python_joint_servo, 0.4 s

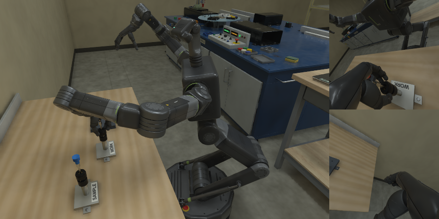R joints 133 51 -74 105 -88 104 -126, 451 -222 1153, 0 0 -100, 100 0 0, 96, tips 15 -12 123, 21 106 124, 4 106 125, -13 107 122, -28 104 102. L joints 128 59 -111 76 140 -103 -97, 456 352 975, 0 -1 -100, 47 88 -1, 33, tips 16 -23 124, 24 -71 125, 6 -71 125, -10 -43 56, -22 -42 51. Torso joints 180. Camera 147 1084 1525, 6 -85 -52, -100 -6 -1
right.servo_j([2.325, 0.886, -1.286, 1.839, -1.542, 1.813, -2.190])
right.gripper.move(0.096)
right.move_thumb(0.015, -0.012, 0.123)
right.move_index(0.021, 0.106, 0.124)
right.move_middle(0.004, 0.106, 0.125)
right.move_ring(-0.013, 0.107, 0.122)
right.move_little(-0.028, 0.104, 0.102)
left.servo_j([2.232, 1.038, -1.944, 1.332, 2.447, -1.798, -1.690])
left.gripper.move(0.033)
left.move_thumb(0.016, -0.023, 0.124)
left.move_index(0.024, -0.071, 0.125)
left.move_middle(0.006, -0.071, 0.125)
left.move_ring(-0.010, -0.043, 0.056)
left.move_little(-0.022, -0.042, 0.051)
torso.move(0.180)

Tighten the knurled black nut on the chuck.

left.servo_j([2.243, 1.072, -1.945, 1.363, 2.444, -1.739, -1.596])
left.gripper.move(0.039)
left.move_thumb(0.015, -0.020, 0.124)
left.move_index(0.024, -0.074, 0.125)
left.move_middle(0.006, -0.073, 0.125)
left.move_ring(-0.010, -0.043, 0.060)
left.move_little(-0.021, -0.039, 0.055)
